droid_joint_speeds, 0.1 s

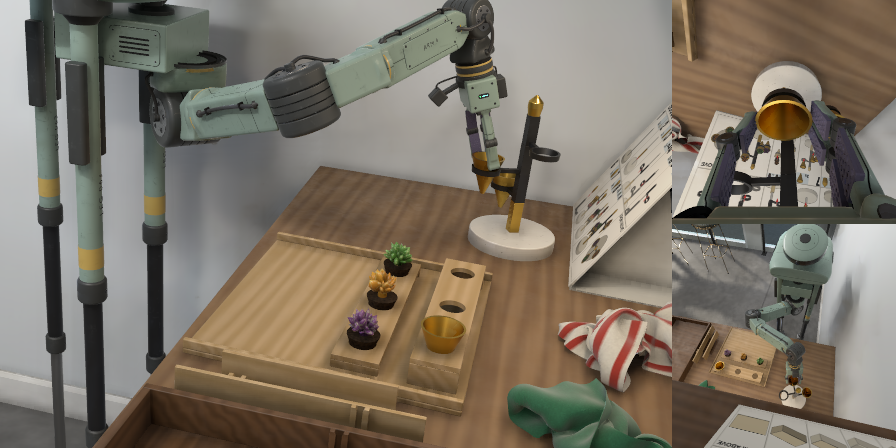R joints 45 107 -71 99 99 -91 40, 763 84 175, 29 9 -95, -30 95 0, 58. Torso joints 619. Base. Camera 772 -1388 619, -17 91 -39, 97 22 9

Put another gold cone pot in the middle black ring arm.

[0.00, 0.00, 0.00, 0.00, 0.00, 0.00, 0.00, 0.55, 0.000, 0.000, 0.000, 0.00]
